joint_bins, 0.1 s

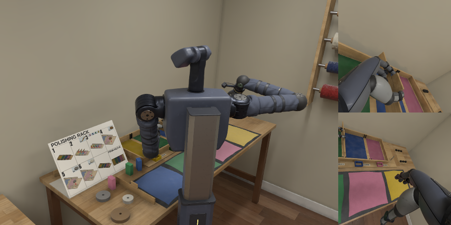R joints 100 88 -87 137 -109 74 -129, 420 -321 347, 0 0 -100, 100 0 0, 96, tips 15 -12 123, 21 106 124, 4 106 125, -13 107 122, -28 104 102. L joints 20 -6 -8 60 -14 4 98, 708 66 113, 67 -73 -10, -74 -68 0, 29, tips 15 -16 124, 15 -75 125, 6 -45 63, -10 -43 56, -22 -42 51. Torso joints 792. Base. Camera -1253 326 1009, 91 -14 -38, -14 -99 4

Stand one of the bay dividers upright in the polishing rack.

128 128 128 128 128 128 128 255 128 128 128 128 128 128 128 128 128 128 128 128 128 128 128 129 129 127 124 129 134 129 36 128 128 128 128 128 128 128 128 128 128 128 128 128 128 128 128 128 128 128
